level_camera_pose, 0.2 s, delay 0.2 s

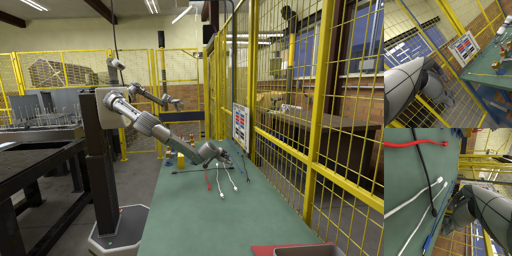R 214 472 1100, 81 58 9, -9 -4 100, 12, tips 16 30 122, 18 71 124, 7 47 80, -11 43 71. L -120 256 1969, 42 88 -24, -76 48 43, 12, tips 16 -30 123, 18 -71 124, 7 -47 80, -11 -44 71. Base. Camera 1369, -1 22 98, 100 4 0
R554618525581558509491496600012t500500500i500500500m500500500r500500500 L470564742542588476424548543012t500500500i500500500m500500500r500500500 B500500500

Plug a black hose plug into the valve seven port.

R556628525581558509492497600013i499500500 Lt500499499
